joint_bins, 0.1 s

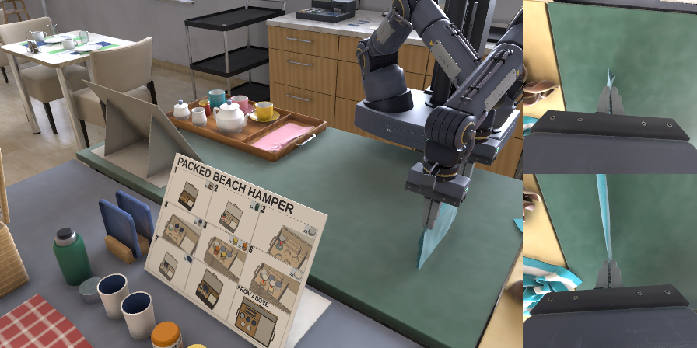R joints -49 69 1 68 -16 60 61, 403 217 143, 0 0 -100, -2 -100 0, 2. L joints 1 55 2 65 -25 63 11, 612 213 144, 1 0 -100, -2 -100 0, 2. Torso joints 575. Base. Camera 1397 415 711, -65 -56 -51, -64 77 -3

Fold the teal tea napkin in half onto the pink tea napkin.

128 126 128 128 128 130 128 0 127 127 128 128 128 130 128 0 128 128 128 128
